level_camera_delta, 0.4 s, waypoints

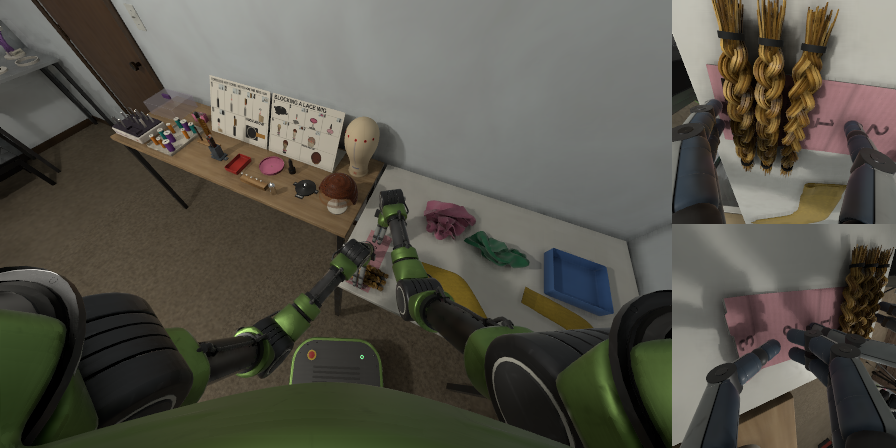R 180 844 462, -18 91 -38, -39 -42 -82, 7, tips 0 -12 145, 12 12 146, -12 12 146. L 116 866 338, 11 99 -11, 45 5 89, 126, tips 0 77 144, 12 -74 146, -12 -74 147. Base. Camera 1644, 0 84 54, 100 0 0

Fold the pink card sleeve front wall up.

R516502532500500500501t500500500i500500500m500500500 L499505499497500502500t500498502i500500500m500500500 B500500500
